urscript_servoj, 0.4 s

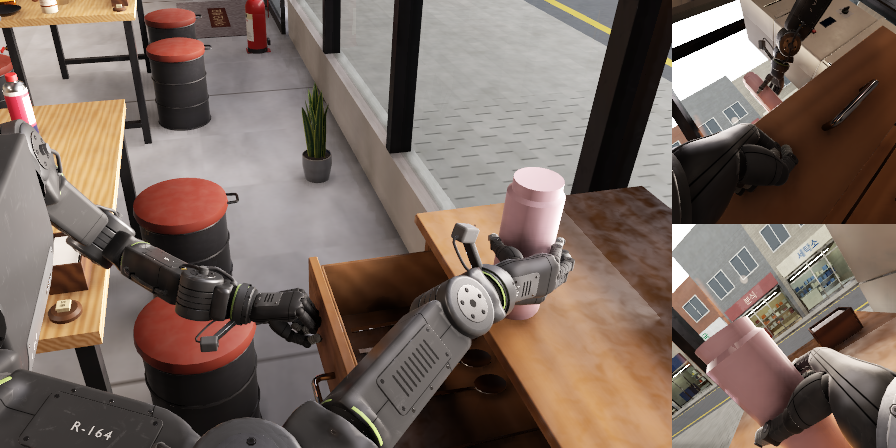R joints 82 34 -83 75 -147 13 -45, 737 -62 1123, 37 91 -18, 93 -38 0, 69, tips 13 0 106, 17 83 106, 3 80 106, -10 80 102, -23 80 90. L joints 11 36 -49 123 -32 -40 63, 485 51 897, 65 -26 -71, -66 27 -71, 0, tips 29 -55 85, 17 -35 53, 5 -34 53, -8 -32 49, -18 -32 46. Torso joints 720. Camera 341 -658 1601, 19 81 -56, 97 -23 1
servoj([1.4312, 0.5851, -1.4556, 1.3030, -2.5704, 0.2307, -0.7894]) # right
rq_move(35) # right
set_thumb([0.013, 0.000, 0.106]) # right
set_index([0.017, 0.083, 0.106]) # right
set_middle([0.003, 0.080, 0.106]) # right
set_ring([-0.010, 0.080, 0.102]) # right
set_little([-0.023, 0.080, 0.090]) # right
servoj([0.1960, 0.6257, -0.8535, 2.1461, -0.5576, -0.6970, 1.1044]) # left
rq_move(255) # left
set_thumb([0.029, -0.055, 0.085]) # left
set_index([0.017, -0.035, 0.053]) # left
set_middle([0.005, -0.034, 0.053]) # left
set_ring([-0.008, -0.032, 0.049]) # left
set_little([-0.018, -0.032, 0.046]) # left
set_torso([0.720])

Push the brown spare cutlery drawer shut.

rq_move(83) # right
set_thumb([0.013, 0.014, 0.107]) # right
set_index([0.017, 0.074, 0.107]) # right
set_little([-0.023, 0.081, 0.089]) # right
servoj([0.2620, 0.6064, -0.8501, 2.0730, -0.5013, -0.6662, 1.0924]) # left
set_middle([0.005, -0.034, 0.054]) # left
set_little([-0.018, -0.031, 0.047]) # left
